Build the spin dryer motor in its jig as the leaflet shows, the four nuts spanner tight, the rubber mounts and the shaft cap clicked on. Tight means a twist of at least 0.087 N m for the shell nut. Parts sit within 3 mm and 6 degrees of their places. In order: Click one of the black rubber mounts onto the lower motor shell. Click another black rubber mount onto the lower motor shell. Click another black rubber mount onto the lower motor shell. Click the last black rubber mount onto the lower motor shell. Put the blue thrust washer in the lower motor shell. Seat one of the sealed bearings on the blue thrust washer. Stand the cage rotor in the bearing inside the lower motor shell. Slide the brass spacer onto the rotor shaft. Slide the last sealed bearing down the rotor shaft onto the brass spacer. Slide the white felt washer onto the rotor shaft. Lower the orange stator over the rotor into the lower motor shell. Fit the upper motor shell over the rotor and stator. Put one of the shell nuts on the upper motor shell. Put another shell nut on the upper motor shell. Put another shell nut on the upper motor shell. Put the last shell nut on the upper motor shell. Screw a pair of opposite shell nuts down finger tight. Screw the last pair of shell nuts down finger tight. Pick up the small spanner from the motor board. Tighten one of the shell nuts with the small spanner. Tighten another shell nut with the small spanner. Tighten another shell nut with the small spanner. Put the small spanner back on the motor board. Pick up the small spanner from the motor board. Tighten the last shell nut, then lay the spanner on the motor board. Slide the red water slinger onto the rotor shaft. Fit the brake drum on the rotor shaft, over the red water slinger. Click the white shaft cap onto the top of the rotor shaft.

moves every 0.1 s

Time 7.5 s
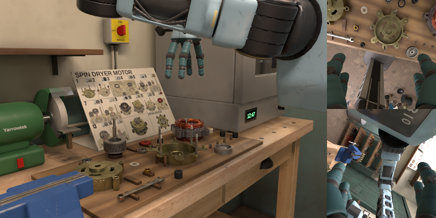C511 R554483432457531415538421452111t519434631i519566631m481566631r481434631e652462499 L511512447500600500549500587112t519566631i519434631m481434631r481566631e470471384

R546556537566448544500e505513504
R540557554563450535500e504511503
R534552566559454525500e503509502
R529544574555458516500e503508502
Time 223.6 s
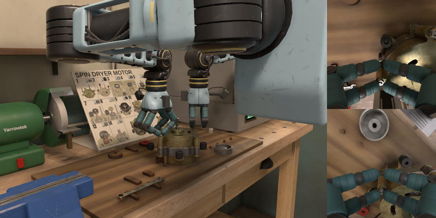C511 R522558472500600500502500400006t519489609i519511609m481510609r481489609e591487502 L490558449500600500568500573005t519511609i519490609m481489609r481510609e456492381

R497500509500433500500i500501500m500503501r500499500e500495500 L495499489500433500500t500501500
R495499508500432500500 L497500488500432500500
R493499507500432500500 L499500487500432500500
R492499505500432500500m500499500 L502500488500432500500
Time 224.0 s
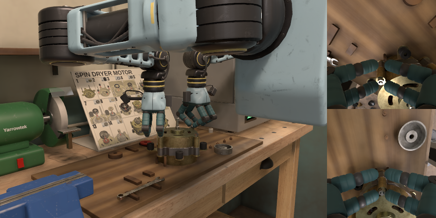C511 R521558476500600500574500432007t519488609i519512609m481513609r481488609e591486502 L489558446500600500495500600007t519512609i519488609m481488609r481512609e454493378

R491499503500432500500m500499500 L504500489500432500500
R490499501500432500500e489498499 L506500490500433500500
R490499500501437500500e489496499 L507499491500438500500
R493500499501457500500 L505499493500457500500
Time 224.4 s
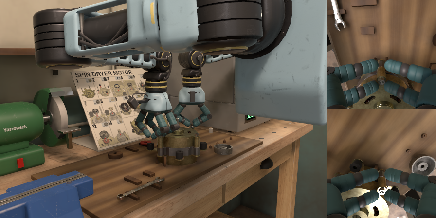C511 R517558477500600500600500506007t519488609i519512609m481512609r481488609e587486502 L491558443499600501425499566007t519512609i519488609m481488609r481512609e454495376

hold
hold
R501499499500499500500
hold
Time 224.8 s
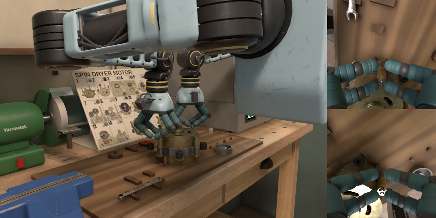C511 R516558477500600500597499525007t519488609i519512609m481512609r481488609e586485501 L491558442499600500414499551007t519512609i519488609m481488609r481512609e454495376

L501500499500500500500
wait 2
R501500499500503500500t500505500i500495500m500495500r500505500 L500499500500503500500t500495500i500505500m500505500r500495500
R501499499500506500500 L499499500500507500500
R502499499500512500500t500505500i500495500m500495500r500505500 L498499500500513500500t500495500i500505500m500505500r500495500
